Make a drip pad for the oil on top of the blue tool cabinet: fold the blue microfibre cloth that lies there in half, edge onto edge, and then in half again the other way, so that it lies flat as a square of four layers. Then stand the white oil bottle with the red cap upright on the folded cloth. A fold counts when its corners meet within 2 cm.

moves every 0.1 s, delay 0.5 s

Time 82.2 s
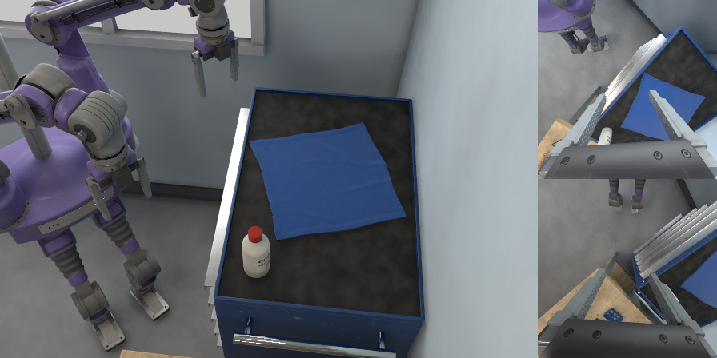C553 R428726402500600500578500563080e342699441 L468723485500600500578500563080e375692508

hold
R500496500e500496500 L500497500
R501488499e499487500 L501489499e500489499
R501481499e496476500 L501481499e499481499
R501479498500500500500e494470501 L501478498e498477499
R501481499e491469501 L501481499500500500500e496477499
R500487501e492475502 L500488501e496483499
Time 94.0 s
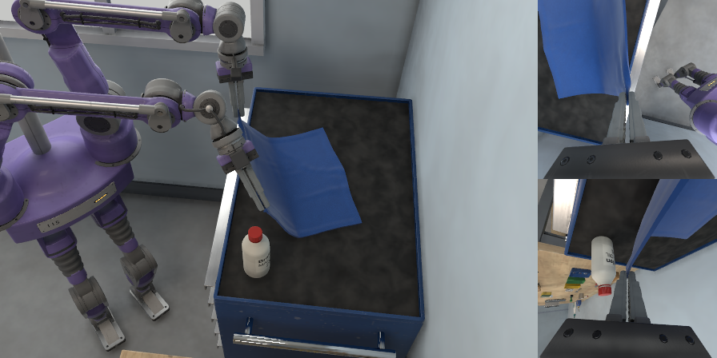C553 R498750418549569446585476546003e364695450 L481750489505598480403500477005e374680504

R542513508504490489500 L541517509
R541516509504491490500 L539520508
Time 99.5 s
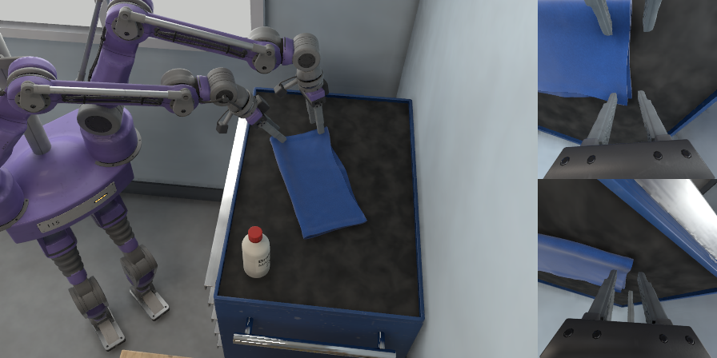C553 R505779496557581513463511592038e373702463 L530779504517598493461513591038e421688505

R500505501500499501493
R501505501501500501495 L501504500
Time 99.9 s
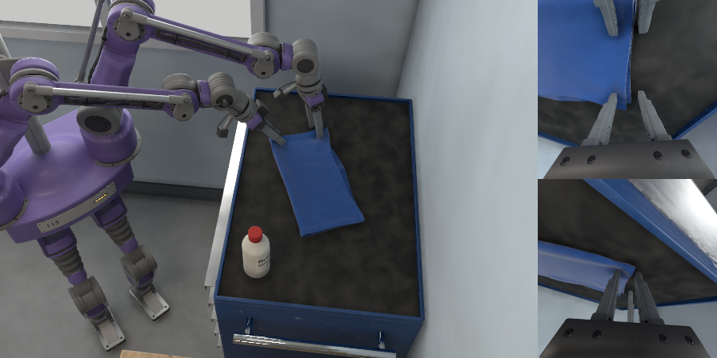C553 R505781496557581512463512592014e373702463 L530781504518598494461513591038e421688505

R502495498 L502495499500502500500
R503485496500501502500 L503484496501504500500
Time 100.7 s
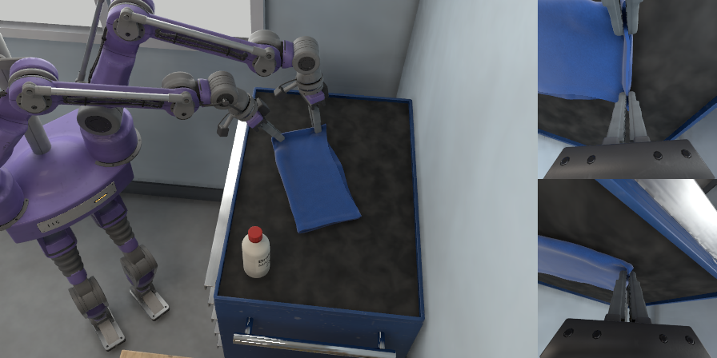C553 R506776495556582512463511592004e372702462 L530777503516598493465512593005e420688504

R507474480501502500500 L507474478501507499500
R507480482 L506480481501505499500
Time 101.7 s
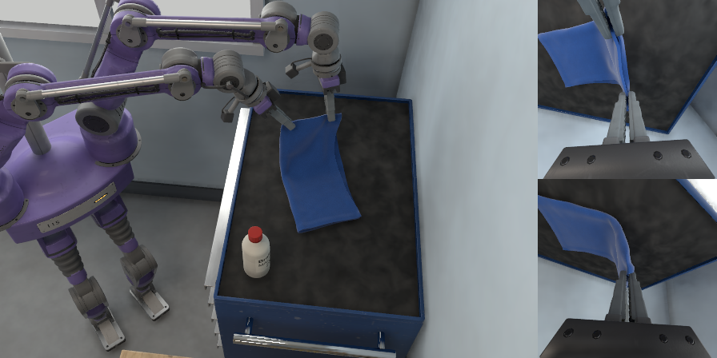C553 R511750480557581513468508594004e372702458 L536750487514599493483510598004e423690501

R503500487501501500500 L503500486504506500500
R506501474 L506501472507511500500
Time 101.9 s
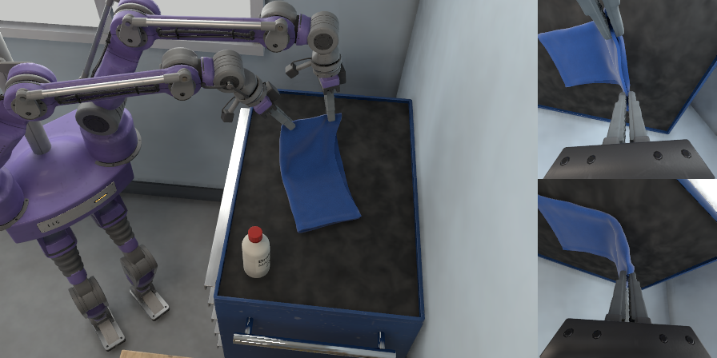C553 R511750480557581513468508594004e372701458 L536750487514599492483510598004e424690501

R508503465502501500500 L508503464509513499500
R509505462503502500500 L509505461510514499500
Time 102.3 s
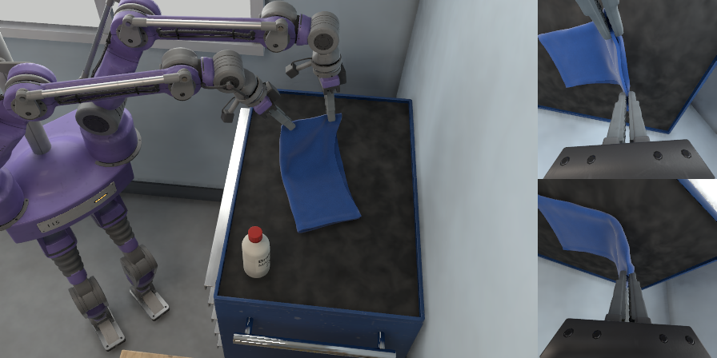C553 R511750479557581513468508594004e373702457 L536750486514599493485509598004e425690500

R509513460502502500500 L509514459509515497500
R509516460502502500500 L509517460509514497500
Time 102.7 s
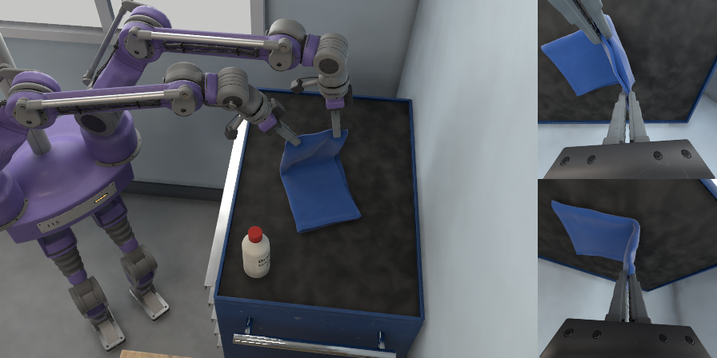C553 R515752464558581514470505595004e375704451 L540752470514599505505495600004e432696492

R506523470502502500500 L507523468506511496500
R506523475 L506523474505509497500
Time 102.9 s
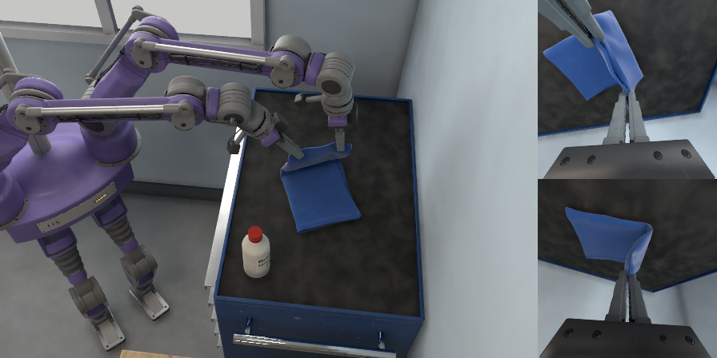C553 R517754455558580515471503596004e377707448 L542754461516598510517487598004e435700488

R505522480501501500500 L505522480504508498500
R503520484 L504521484503506498500
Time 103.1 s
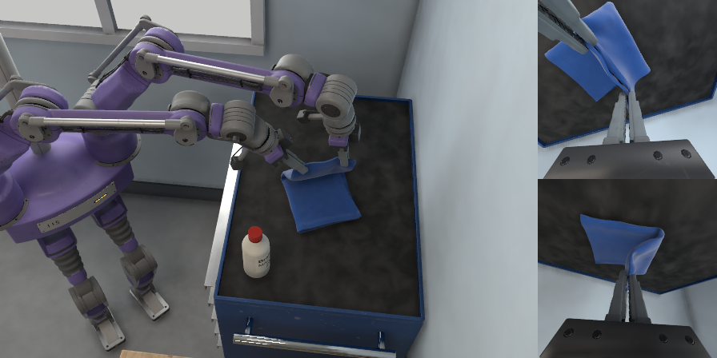C553 R519758446559580515472502596004e379709445 L544759452520597515526480594004e437704483

R502517489501501500500 L502518489503504498500
R501514493501501500513 L502514493502503499513
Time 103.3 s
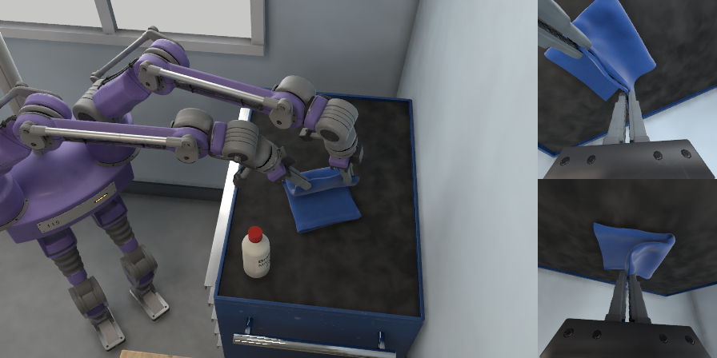C553 R521763439559579516474501596004e381712442 L546764444524595519534474590004e439707479

R501508496 L501507497
R500503499
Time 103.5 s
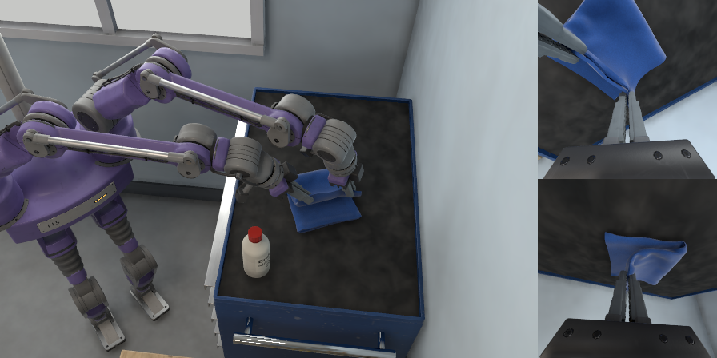C553 R522768433559579516474500597004e383715440 L547769439527594521539470587004e440710476

L500500500
hold
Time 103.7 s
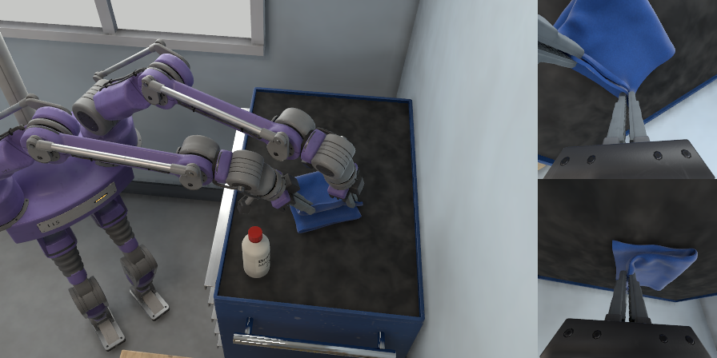C553 R523773430560578516475499597004e384716439 L548773435529593521542467585004e440711475

hold
R501496498500500500509 L501496498500500500509
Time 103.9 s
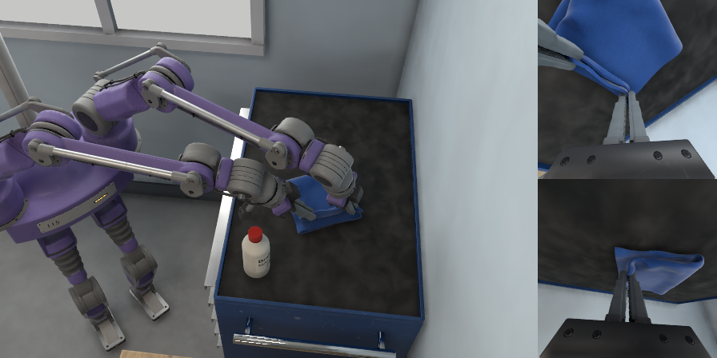C553 R524776429560578517475498597017e384717438 L548776434530593522544466583014e440712474

R502492496500500500523 L502492496500500500523
R502488494 L502489494
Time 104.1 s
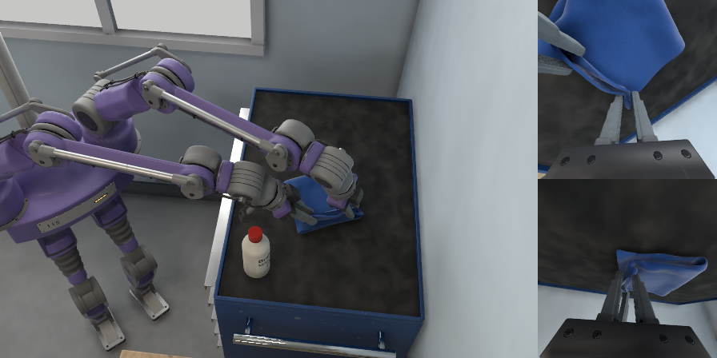C553 R523776429560578516476498597017e384717438 L548776434530593522544466583017e440712474

R501485493500500500514 L501485494500500500504
R497479493500501499500 L499479499499500500500
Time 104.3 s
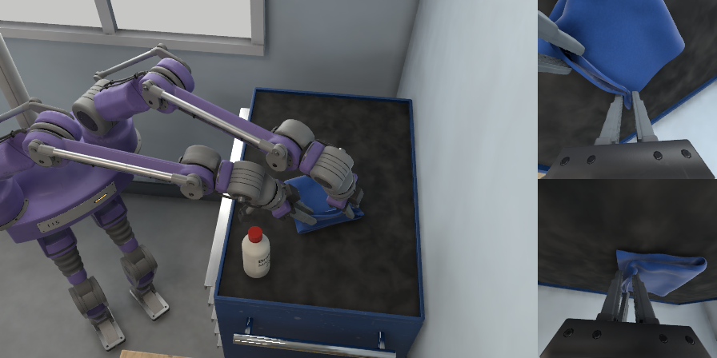C553 R523776429560578516476498597017e384717438 L548776434530593522544466583017e441712474

R492472494500503498513 L497475507498499500503
R481467494500504497500 L492472519497500498500
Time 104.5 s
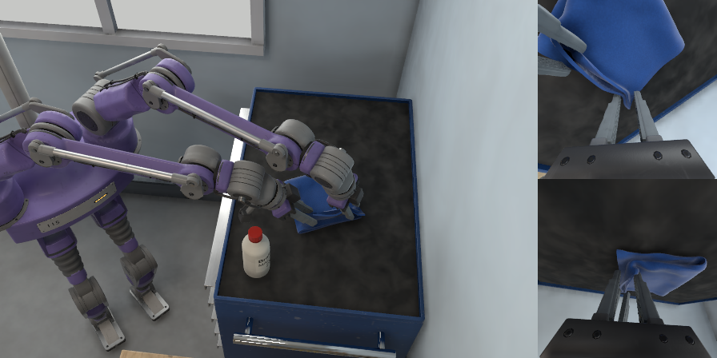C553 R524774428560578516476498597033e384718438 L549775434530593522544466583033e441713473

R472466494499505496514 L487473529496501497503
R464468493499505496500 L484476536496500498500
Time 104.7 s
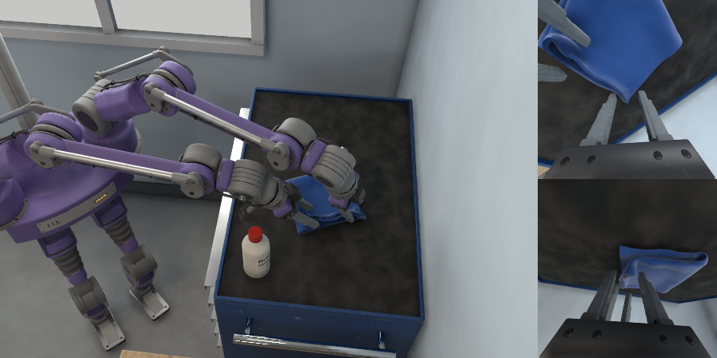C553 R524771427560578516476498597047e385718437 L549772432530593522544466583044e442714473

R461472492500505497500 L484480539496499499500
R460477490500505497500 L485484540497498501500
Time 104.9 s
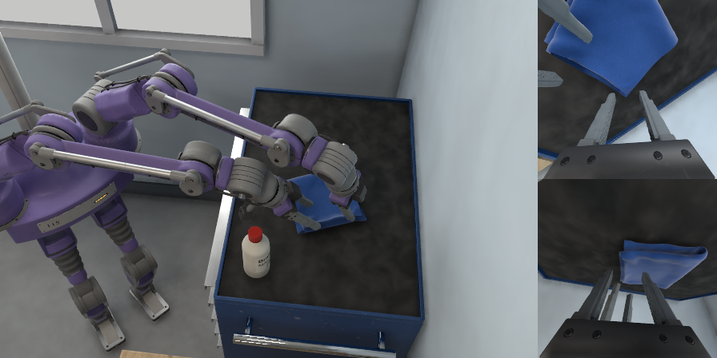C553 R523766425561578516477498597060e382715437 L549767432530593521544467584047e441713474

R458480488499504497500 L485487540498498502500
R457484485499504497500 L485488540499497504500
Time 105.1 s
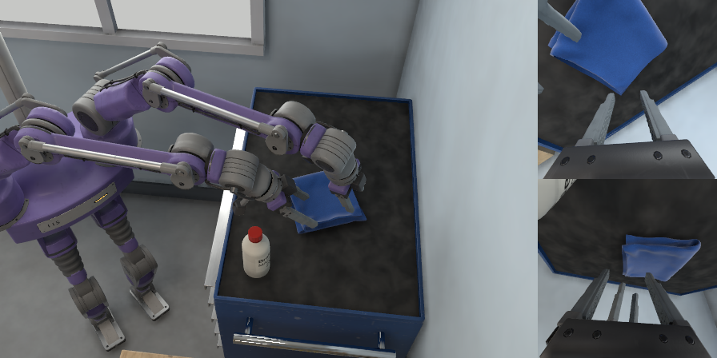C553 R518759424563576513480499598073e375706438 L547761437532593519543468584050e435704479

R457488481500504497500 L485488540499495505500
R459494477501504497500 L486490539500494506500
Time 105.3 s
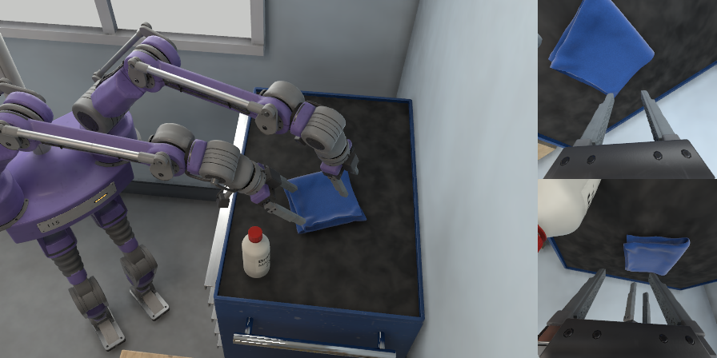C553 R510752422566575510484500599080e365697439 L543756446533593516543470586050e429697485

R462498473501504497500 L486493539500494507500
R468504472501504496500 L487495539499495507500
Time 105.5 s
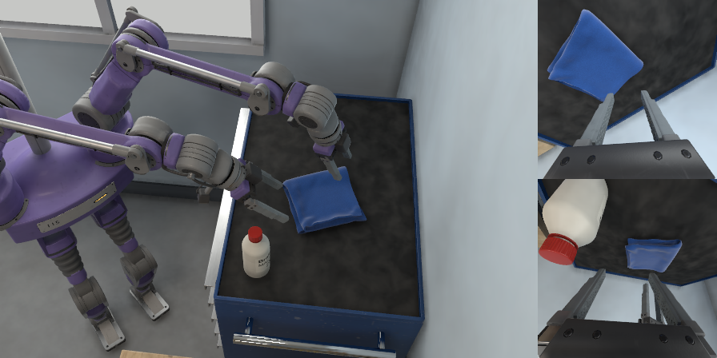C553 R501747420568573508488501599080e355691440 L540753455532594514542473587050e423692489

R475508473501504496500 L487497539499495506500
R487510480501504497500 L488501535499496505500
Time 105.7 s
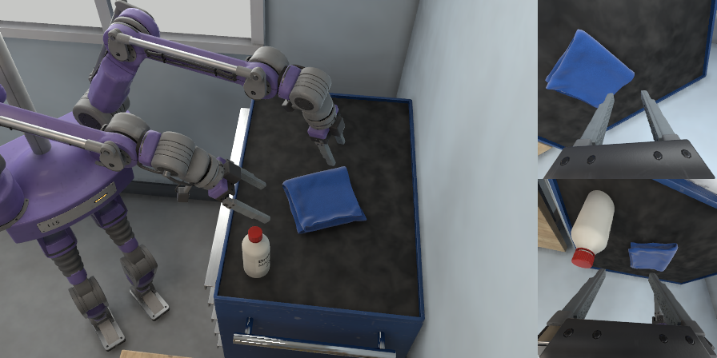C553 R491744416570571505491502600080e345686441 L536750464528595514540475588050e420690493

R497511487500503498500 L489503528499497504500
R501508493500502499500 L494503517
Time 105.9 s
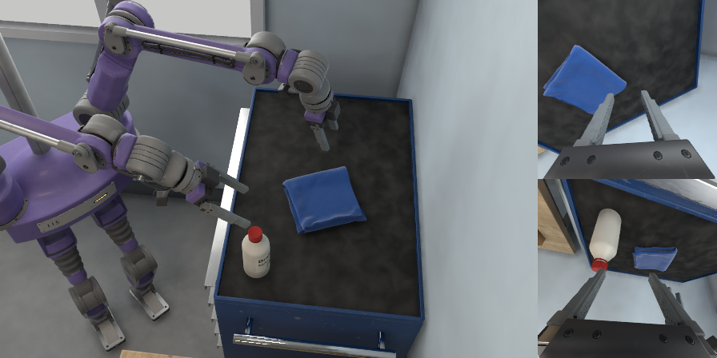C553 R482743410572569504494501600080e338684442 L533748472523596515537477590050e419688495

L498501507
L499500501500499500500
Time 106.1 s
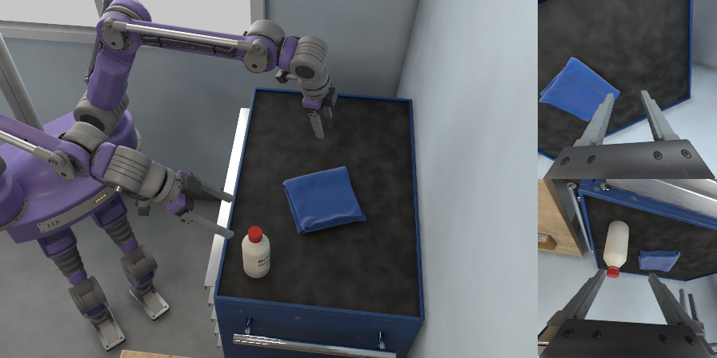C553 R474744402575566502498500600080e334683442 L529747483517597515534480592050e417687498

L500500500
R501500500
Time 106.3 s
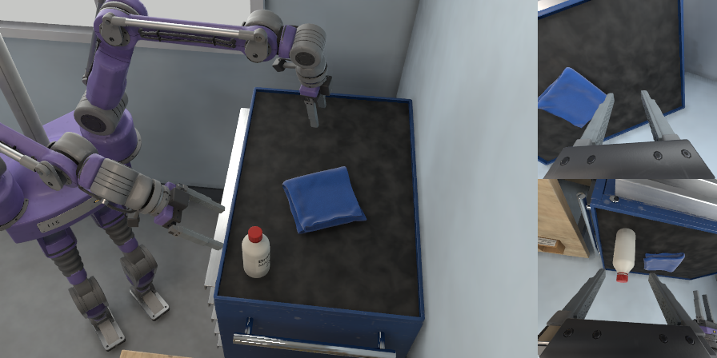C553 R473746400576565500500500600080e334683442 L527747488514598514533482593050e415686499

hold
hold
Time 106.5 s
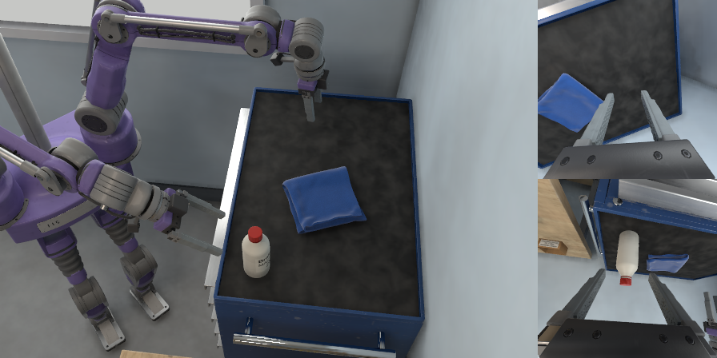C553 R473747399577564500501500600080e334683442 L526748491513598514532483593050e415686500

hold
R510509500
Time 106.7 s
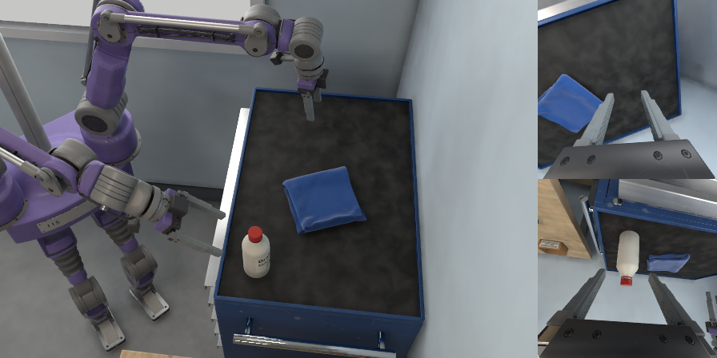C553 R473747399577564500501500600080e334683442 L525748492513598514531483593050e415686500

R521518500
R526522500
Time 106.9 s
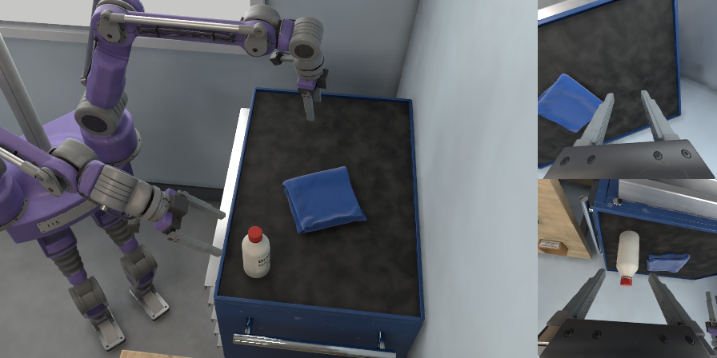C553 R474747399576564500501500600080e334683442 L526748492513598514531483593050e415686500

R526522500
R526521500
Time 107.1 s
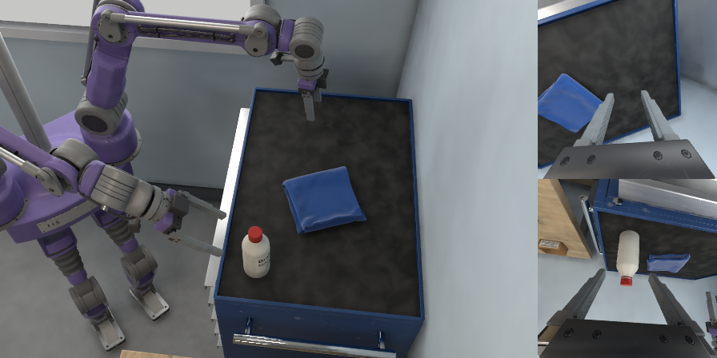C553 R474747399576564500501500600080e334683442 L526748492513598514531483593050e415686500

R525521499
R522519499
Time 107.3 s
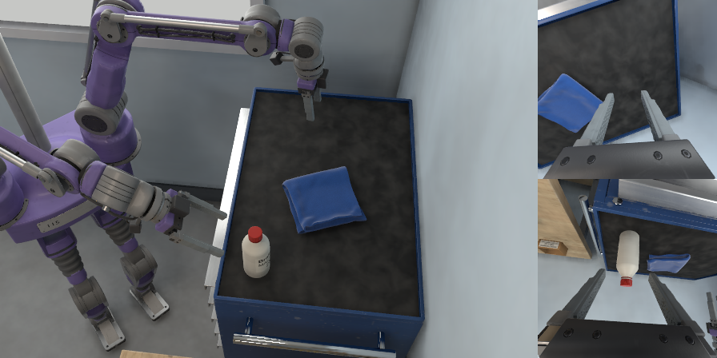C553 R478751399577564500501500600080e339684440 L525748492513598514531483593050e415686500

R520516500
R516513500
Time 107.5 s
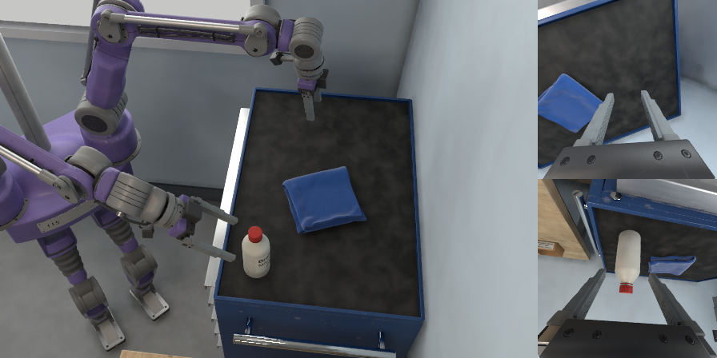C553 R483755399576564500501500600080e345687438 L526748491513598514531483593050e415686500

R511510499
R506505499
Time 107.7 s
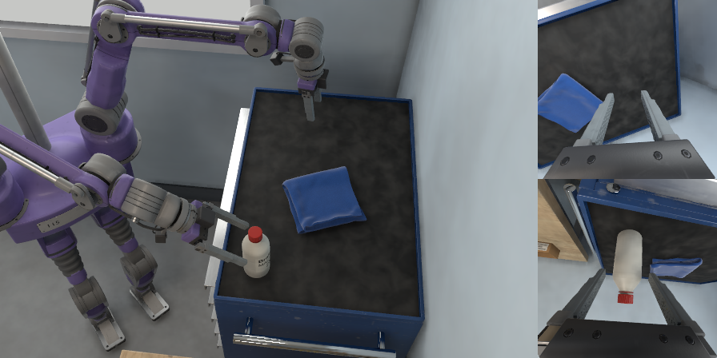C553 R488760399576564500501499600080e351690436 L526748492513598514531483593050e415686500

hold
hold
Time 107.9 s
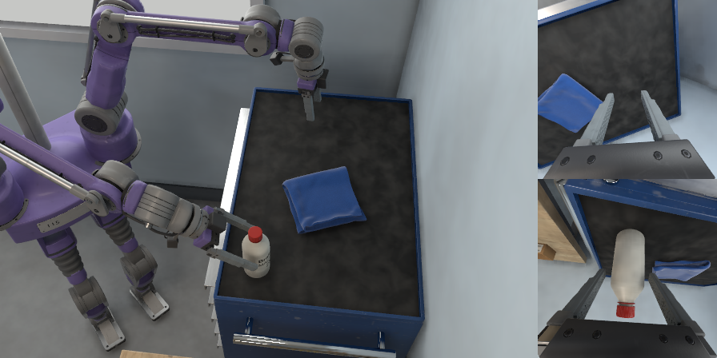C553 R493764399576565500501500600080e355692435 L526748492513598514531483593050e415686500

R499500500500500500466
hold
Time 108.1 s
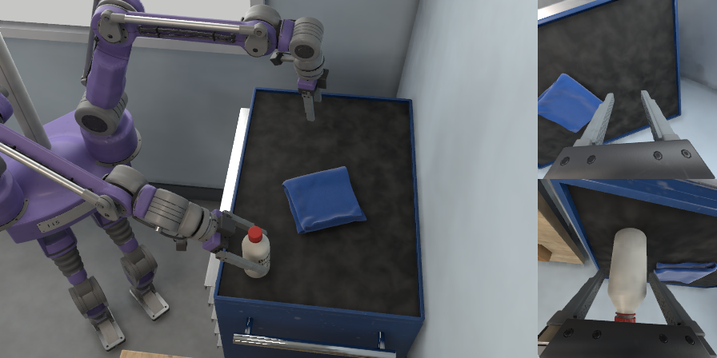C553 R496767399576564500501499600080e358694434 L526748492513598514531483593050e415686500

R500500500
hold
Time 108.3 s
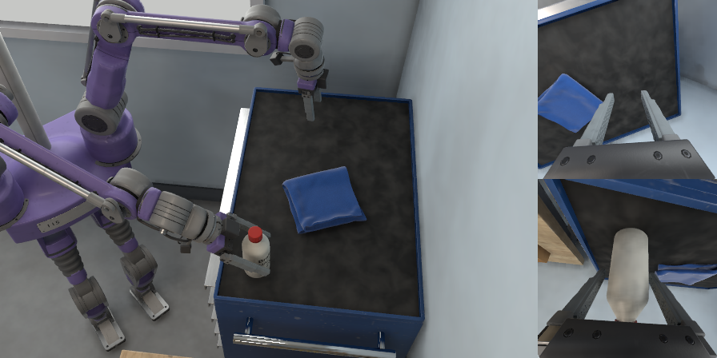C553 R498767399576564500501499600080e358694434 L526748492513598514531483593050e415686500

hold
hold
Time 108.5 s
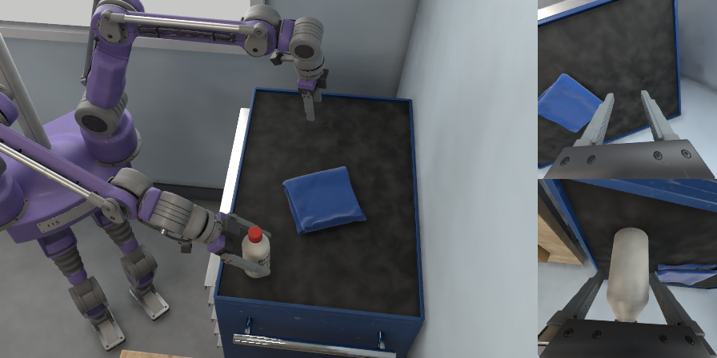C553 R497767399576564500501500600080e358694434 L526748492513598514531483593050e415686500

hold
hold
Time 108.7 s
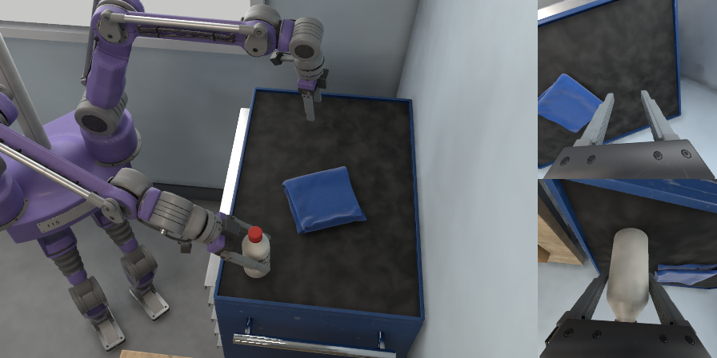C553 R497767399576564500501500600059e358694434 L526748492513598514531483593050e415686500

R503489503
R507479508
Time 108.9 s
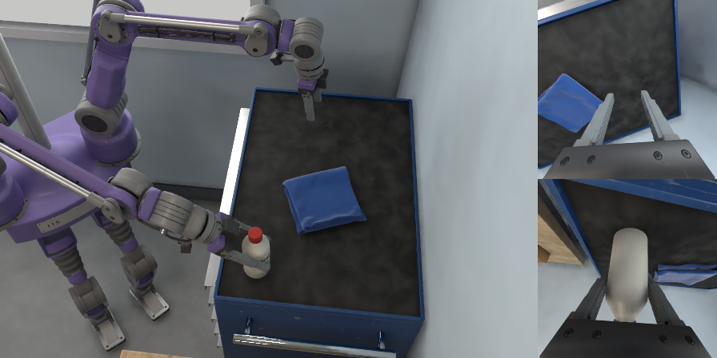C553 R497767399576564499501500600058e358694434 L526748492513598514531483593050e415686500

R515475517
R522476526
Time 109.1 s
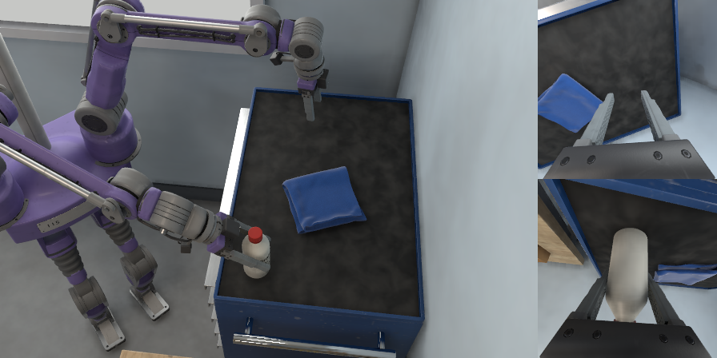C553 R497767399576564499501500600058e358694434 L526748492513598514531483593050e415686500

R527481532
R530486534
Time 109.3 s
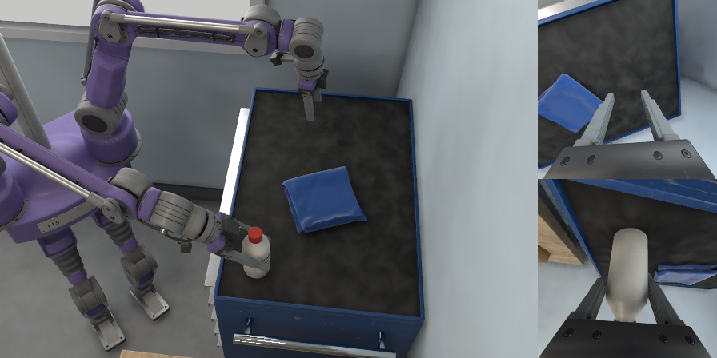C553 R498766399576564500501499600058e358694434 L526748491513598514531483593050e415686500

R532490535
R532494536
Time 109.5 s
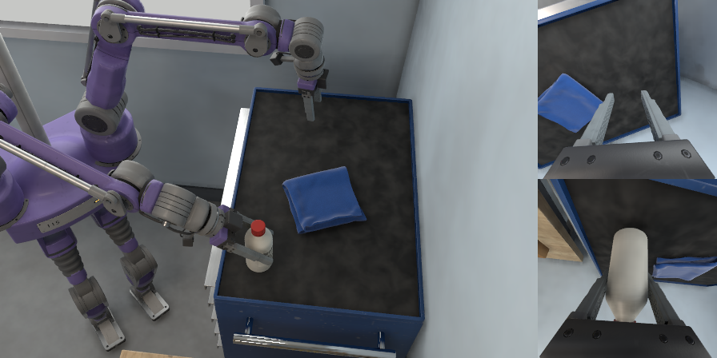C553 R501760403576565500501499600058e358694436 L526748491513598514531483593050e415686500

R532497536
R531499535
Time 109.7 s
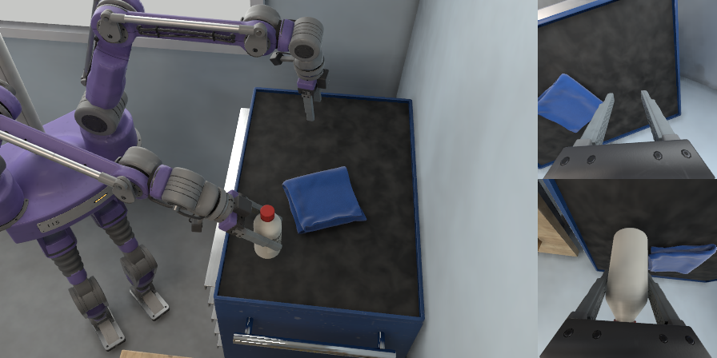C553 R507756410576565500501500600058e361695437 L526748492513598514531483593050e415686500

R529503533
R526506531
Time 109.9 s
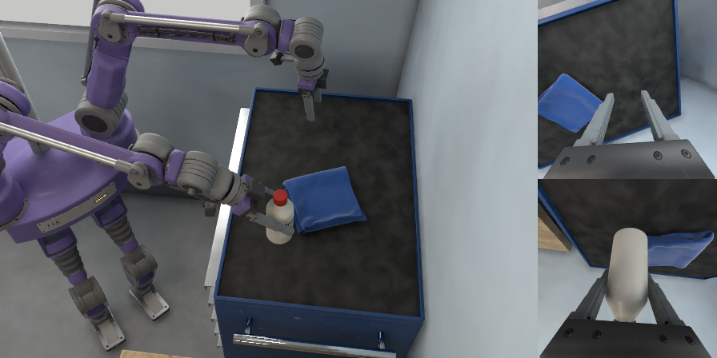C553 R514754417576565500501500600058e366698439 L526748492513598514531483593050e415686500

R522509526
R518512521
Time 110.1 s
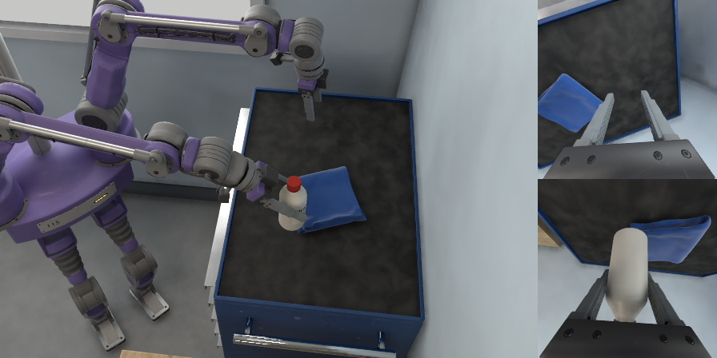C553 R521753426576565499501500600058e371702442 L526748492513598514531483593050e415686500

R514515515
R509516510
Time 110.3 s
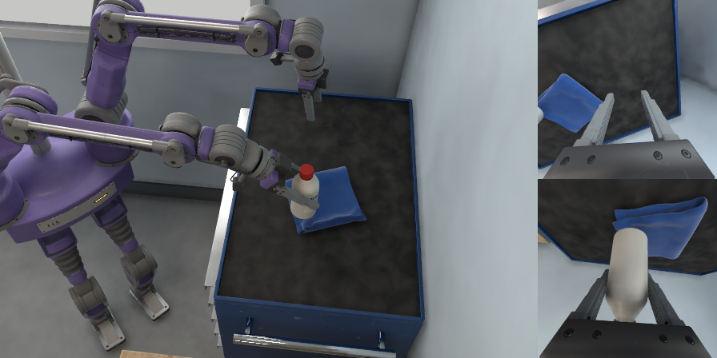C553 R528754433576565499501500600058e377706444 L526748492513598514531483593050e415686500

R504514506
R501511503
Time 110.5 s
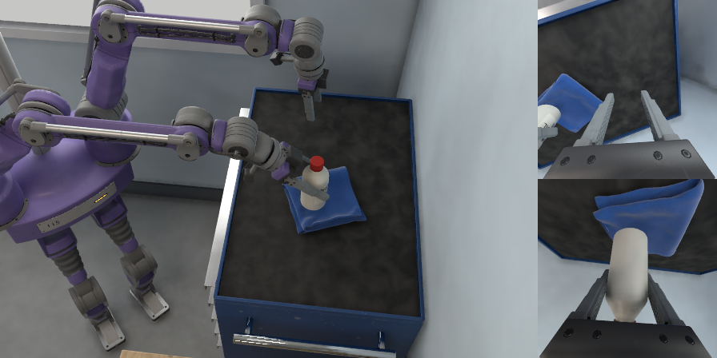C553 R533756439576565499501500600058e381711446 L526748492513598514531483593050e415686500

R500506501
hold
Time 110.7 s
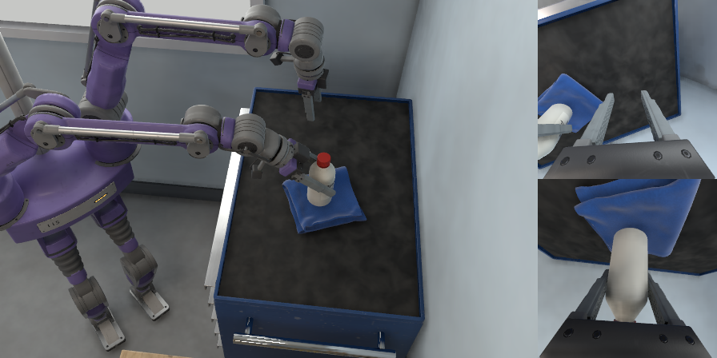C553 R536759443576565499501500600058e384715448 L526748492513598514531483593050e415686500

hold
R500501500500500500521
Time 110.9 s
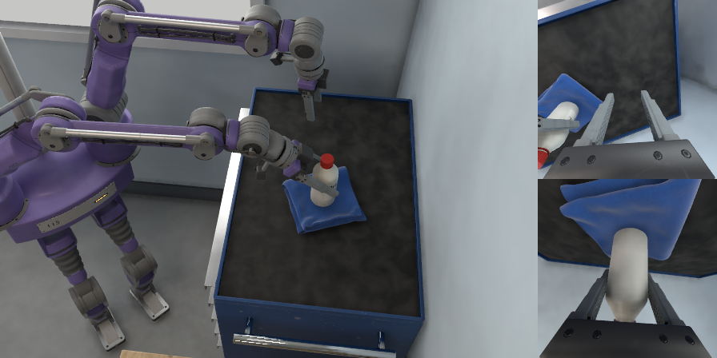C553 R537762444577564500501500600058e385716449 L526748492513598514531483593050e415686500

R500501500
hold
